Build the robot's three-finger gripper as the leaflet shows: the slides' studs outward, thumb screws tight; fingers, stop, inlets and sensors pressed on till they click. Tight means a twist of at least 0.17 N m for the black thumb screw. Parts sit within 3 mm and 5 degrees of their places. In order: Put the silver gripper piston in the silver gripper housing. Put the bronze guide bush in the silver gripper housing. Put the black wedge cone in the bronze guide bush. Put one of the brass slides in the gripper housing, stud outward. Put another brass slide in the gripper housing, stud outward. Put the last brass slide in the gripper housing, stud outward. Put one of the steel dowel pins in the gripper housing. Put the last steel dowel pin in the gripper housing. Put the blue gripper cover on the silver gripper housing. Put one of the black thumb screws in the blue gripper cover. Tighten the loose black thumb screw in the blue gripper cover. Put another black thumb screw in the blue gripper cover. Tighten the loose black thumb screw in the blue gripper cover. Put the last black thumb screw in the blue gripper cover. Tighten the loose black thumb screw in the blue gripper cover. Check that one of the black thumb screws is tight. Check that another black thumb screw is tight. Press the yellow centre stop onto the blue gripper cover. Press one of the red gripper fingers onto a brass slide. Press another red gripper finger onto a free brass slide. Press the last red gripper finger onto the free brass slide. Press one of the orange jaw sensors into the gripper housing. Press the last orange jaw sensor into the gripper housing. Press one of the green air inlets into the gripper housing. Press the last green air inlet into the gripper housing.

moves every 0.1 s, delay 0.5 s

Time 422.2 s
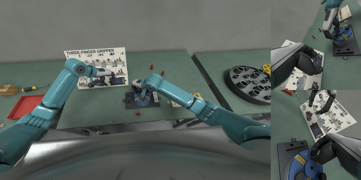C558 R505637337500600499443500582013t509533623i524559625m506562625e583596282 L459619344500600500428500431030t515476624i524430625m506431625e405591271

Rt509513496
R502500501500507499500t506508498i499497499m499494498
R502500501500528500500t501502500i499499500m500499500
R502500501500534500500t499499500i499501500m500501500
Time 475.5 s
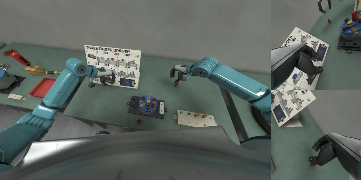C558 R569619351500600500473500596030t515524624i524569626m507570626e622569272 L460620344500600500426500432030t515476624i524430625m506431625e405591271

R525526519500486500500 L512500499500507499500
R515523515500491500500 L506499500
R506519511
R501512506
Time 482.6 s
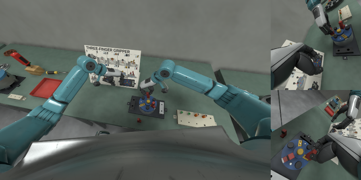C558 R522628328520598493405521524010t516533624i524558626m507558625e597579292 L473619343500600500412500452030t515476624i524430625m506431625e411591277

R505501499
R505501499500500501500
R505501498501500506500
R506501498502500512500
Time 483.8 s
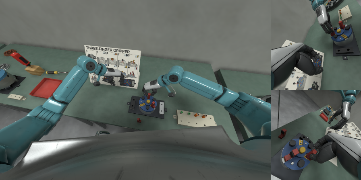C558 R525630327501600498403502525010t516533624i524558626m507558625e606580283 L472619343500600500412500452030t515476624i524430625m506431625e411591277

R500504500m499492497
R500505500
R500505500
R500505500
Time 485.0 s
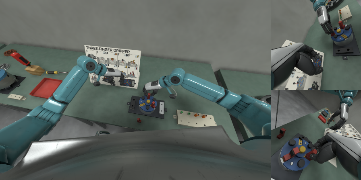C558 R525632328498600499403498525010t516533624i524558625m506558625e607580282 L473619343500600500412500452030t515476624i524430625m506431625e411591278

R500494500t501504499
R500492500
R500490500t500504499i500498499
R500489500m500499499
R500490500
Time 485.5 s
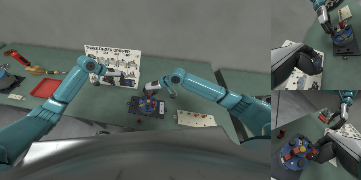C558 R525631327498600499403499525012t516532624i524559626m507559625e607580282 L473619343500600500412500452030t515476624i524430625m506431625e411591277

R500491500t500503499m500499499
hold
hold
Rt499499501i500500501m500499501
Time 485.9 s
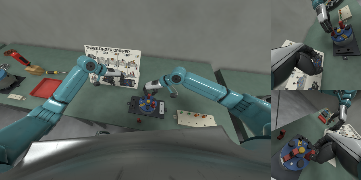C558 R525629327498600499403499525012t516531624i524559626m507559626e608579282 L473619343500600500412500452030t515476624i524430625m506431625e411591277

R500500500t499502501i500497501m500496501
hold
Rt500505500i500494500m500494500
Rt500505500i500495499
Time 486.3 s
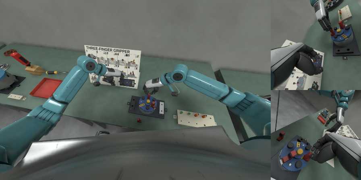C558 R525625327498600499403498525008t516535623i524557625m507557625e608578283 L473619343500600500412500452030t515476624i524430625m506431625e411591277

R500498499500499500500t500496500i500508500m500508500
R499495498500497500500t500488500i500514500m500515499
R497494495500492500500t500486500i500511500m500516500
R495496492500487500500i500511500m500511500
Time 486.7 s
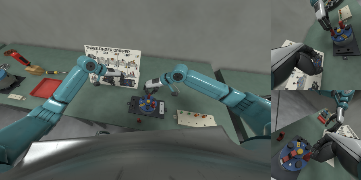C558 R525625327498600499403499525003t515536624i524555626m507554626e608578283 L473620343500600500412500452030t515476624i524430625m506431625e411591277

R493498489500483500500
R492498488500481500500i500505500
R492497487500481500500
R493497487500481500500
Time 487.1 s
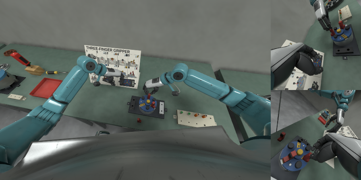C558 R525624327498600499402499521015t515532624i524561626m507562625e608578283 L473619343500600500412500452030t515476624i524430625m506431625e411591277

R493497488500481500500
R493497488500480500500
R493497488500480500500
R493497488500481500500
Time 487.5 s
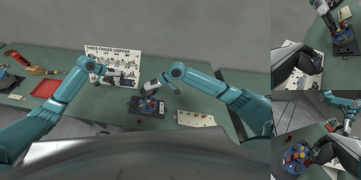C558 R522623322499600499400499497030t515525624i524569626m507570625e606577286 L473619343500600500412500452030t515476624i524430625m506431625e411591277

R493497488500481500500
R493498488500481500500
R493498488500481500500
R493498488500481500500
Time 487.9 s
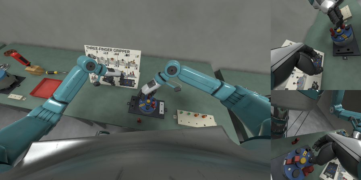C558 R519621317499600499405499468030t515525624i524569626m507570625e602577290 L473619343500600500412500452030t515476624i524430625m506431625e411591277

R493500487500481499500
R493502487501481500500
R493504487500480500500
R493506488500480500500e483499509
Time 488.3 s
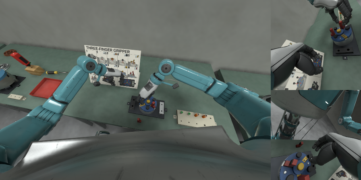C558 R516620312499600499418498443030t515525624i524569626m507570625e597578294 L473619343500600500412500452030t515476624i524430625m506431625e411591277

R493509488500481499500
R493512488500481499500
R492514487500481500500
R492515488500481500500
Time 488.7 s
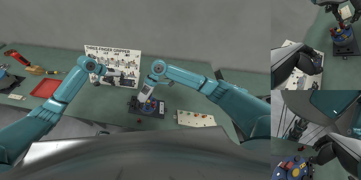C558 R513621306499600500437499423030t515525624i524569626m507570625e590578298 L473619343500600500412500452030t515476624i524430625m506431625e411591277

R492518487500482500500
R492521486500483500500
R492523487501487500500
R493521489501493500500
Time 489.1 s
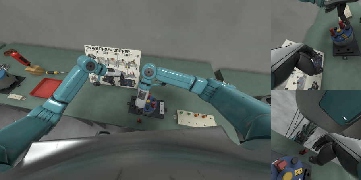C558 R510625301500600499461499408030t515525624i524569626m507570625e582578301 L473619343500600500412500452030t515476624i524430625m506431625e411591277

R496516493
R498509496500499500500
R499504499
hold
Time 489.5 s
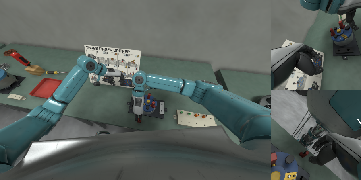C558 R506633296500600499486499401030t515525624i524569626m507570625e574581301 L473619343500600500412500452030t515476624i524430625m506431625e411591277

R500501499
hold
hold
hold
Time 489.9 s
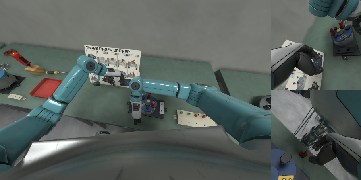C558 R504639293500600500491500400030t515525624i524569626m507570625e570584300 L473619343500600500412500452030t515476624i524430625m506431625e411591277

R504506498500503500500
R508513495500505500500
R508518495500504500500
R504519497500502500500
R501518499
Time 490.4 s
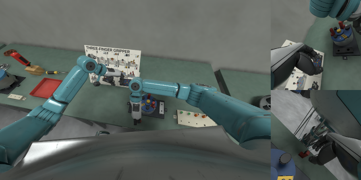C558 R504639293500600500491500400030t515525624i524569626m507570625e570584300 L473619343500600500412500452030t515476624i524430625m506431625e411591277

R500514500
R500508501
R500503500
hold
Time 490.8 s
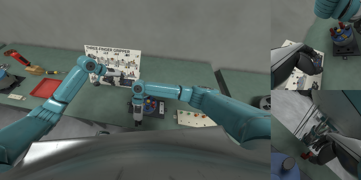C558 R507644291500600500486500401030t515525624i524569626m507570625e573586297 L473619343500600500412500452030t515476624i524430625m506431625e411591277

Rt500504500i500497500m500497500
Rt500506500i500494500m500495500
Rm500495500
Rt500505500i500494500m500495500
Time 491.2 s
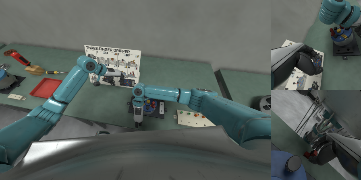C558 R507650291500600500485500401030t515525624i524569626m507570625e572588296 L473619343500600500412500452030t515476624i524430625m506431625e411591277

Rt500504500i500494500m500495500
Rt500504500i500494500m500495500
Rt500504500i500494500m500494500
Rt500501500i500498500m500499500
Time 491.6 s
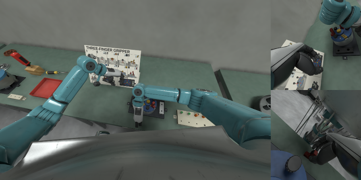C558 R507650291500600500485500401025t515527624i524567626m507567625e572588296 L473619343500600500412500452030t515476624i524430625m506431625e411591277

Rt500507497i499497498m499497498
Rt501514495i498494497m499495497
Rt502518493i498492496m499492496
R500497500t502517495
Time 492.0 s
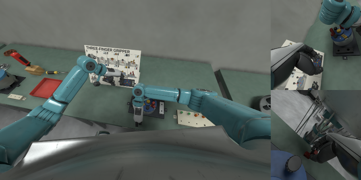C558 R507650291500600500485500401014t515532625i524560626m507562626e572588296 L473619343500600500412500452030t515476624i524430625m506431625e411591277

R500495500
R500492500t501515495
R500490500
R500489500t501510497i499494498m500495498
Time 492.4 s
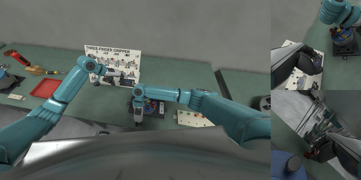C558 R507650291500600500485500401011t515533624i524559625m506560625e572588296 L473619343500600500412500452030t515476624i524430625m506431625e411591277

R500490500
R500494500
hold
hold
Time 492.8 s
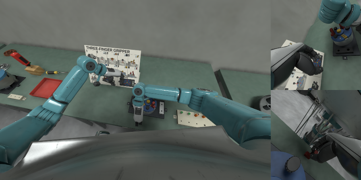C558 R507648291500600500485500401010t515534624i524559625m506560625e573587296 L473619343500600500412500452030t515476624i524430625m506431625e411591277

R500492501499503500500
R500483503499506500500
R499471507499511500500
R499462510499515499500
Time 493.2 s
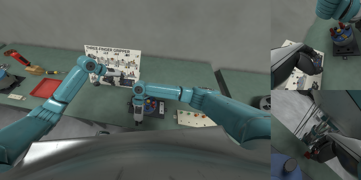C558 R507644291500600500485500401011t516534624i524559625m506560625e574586297 L473619343500600500412500452030t515476624i524430625m506431625e411591277

R499455511499518499500
R499452511499519498500t500512496i498493498e514483510
R499453511498519498500t500514495i498492498m500494497
R499455512498519499500t501516495m500493497
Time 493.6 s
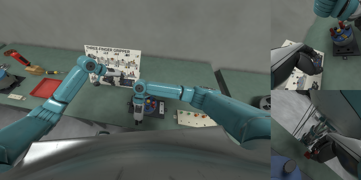C558 R507641292500600499481499402011t516534624i524559625m506560625e575585297 L473619343500600500412500452030t515476624i524430625m506431625e411591277

R499460512499519499500i499491497
R499465511499519498500
R499469510498519498500
R500474511499519498500
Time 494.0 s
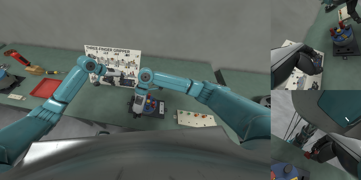C558 R507622296501600498458499409011t515534624i524559625m506560625e580580301 L473619343500600500412500452030t515476624i524430625m506431625e411591277

R500479511499519498500t501510497i498494498m499495498
R500484511499519498500
R499489512499519498500
R499494511499519498500
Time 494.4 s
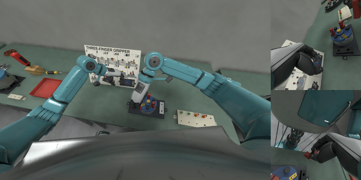C558 R507605301503600495434498425010t515534624i524558625m507560625e584574304 L473619343500600500412500452030t515476624i524430625m506431625e411591277

R499498511500519498500
R499500511500519497500
R499502511500519497500
R499502511500519497500
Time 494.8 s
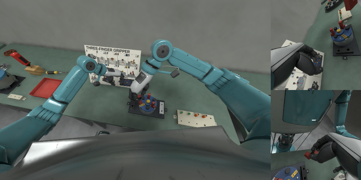C558 R507596305504600493416500446010t515534624i524558625m506560625e588570305 L473619343500600500412500452030t515476624i524430625m506431625e411591277

R499502511500519497500
R499502511500519497500
R499502511500519497500
R499502511500519497500
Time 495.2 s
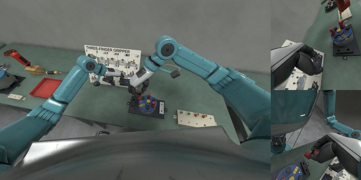C558 R506594310505599491404503471010t515534624i524558625m506560625e590568304 L473619343500600500412500452030t515476624i524430625m506431625e411591277

R499502511500518497500
R499502511500518497500
R499502511501519497500
R499502511501519496500
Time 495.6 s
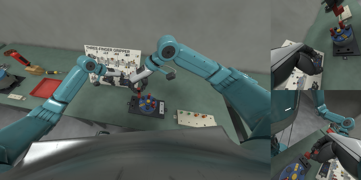C558 R506595314507599488400507499010t515534624i524558625m506560625e591568304 L473619343500600500412500452030t515476624i524430625m506431625e411591277

R499502511501519496500
R499502511500519496500
R499502511500518496500
R499502511501518496500
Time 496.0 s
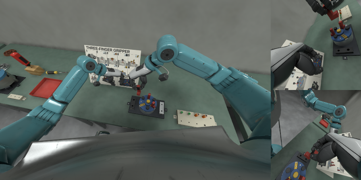C558 R506596319508599486404512526010t515534624i524558625m506560625e591568304 L473619343500600500412500452030t515476624i524430625m506431625e411591277

R499502511501518496500
R499502509501517496500
R499501507501513497500
R500500505501508498500
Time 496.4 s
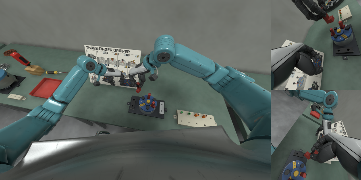C558 R505597324509598484416517552010t515534624i524558625m506560625e589568305 L473619343500600500412500452030t515476624i524430625m506431625e411591277

R500500503500504498500
hold
R500500500500500500500
hold
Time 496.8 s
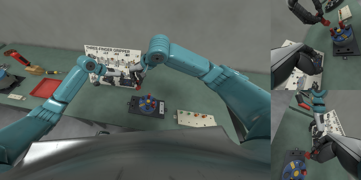C558 R505598328511598482433521572010t515534624i524558625m506560625e585567307 L473619343500600500412500452030t515476624i524430625m506431625e411591277

hold
B499502495
B496509482
B493517464
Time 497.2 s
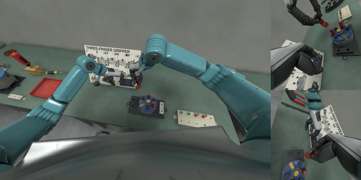C558 R505598329512598481440522577010t515534624i524558625m506560625e583567308 L473619343500600500412500452030t515476624i524430625m506431625e411591277

B490524450
B488528442
B488528441
B490525448
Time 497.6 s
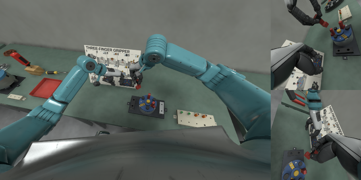C558 R505598329511598481440522577010t515534624i524558625m506560625e583567307 L473619343500600500412500452030t515476624i524430625m506431625e411591277

B493518462
B496509480
hold
hold
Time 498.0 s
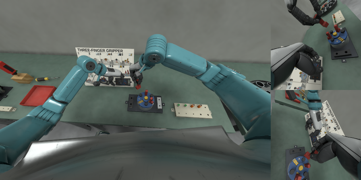C558 R505598329511598481440522577010t515534624i524558625m506560625e583567308 L473619343500600500412500452030t515476624i524430625m506431625e411590277

hold
hold
hold
hold
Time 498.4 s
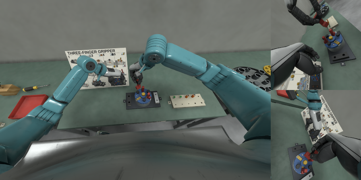C558 R505598329512598482440522577010t515534624i524558625m506560625e584567308 L473619343500600500412500452030t515476624i524430625m506431625e412590278

R500501500t500511497m500496499 L500499500
R500508500 L497497500500498500500
R500518499 L492494500500495500500
R501531499 L486494500500492500500
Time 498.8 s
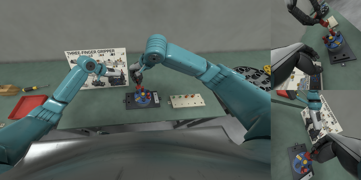C558 R505598329512598481440522577010t515534624i524558625m506560625e583567307 L473619343500600500412500452030t515476624i524430625m506431625e411591277

R501542499 L481496500500489500500
R501547500 L479501500500488500500
R500546500t501511496i498493497m500495497 L479505501500488501500
R500537499t501513495i498492497m500494497 L484505500500491500500
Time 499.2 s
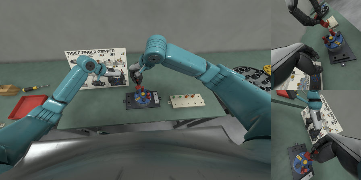C558 R505599329512598481440522577010t515534624i524558625m506560625e583568307 L472619343500600500413500451030t515476624i524430625m506431625e411590277

R500525499t501515495i498491497m500493497 L489505500500494500500
R500513500t501513496i499492498m500495498 L495503500500497500500
R500506500t501510497i499494498m500496499
R500502500
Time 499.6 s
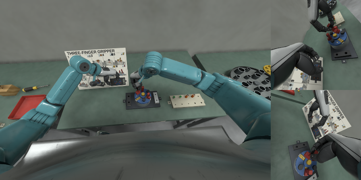C558 R505615329512598481440522577010t514534624i524558625m506560626e585575303 L465617343500600500421500439030t515476624i524430625m506431625e407591274

R500501500
Rm500495498
hold
R500500500
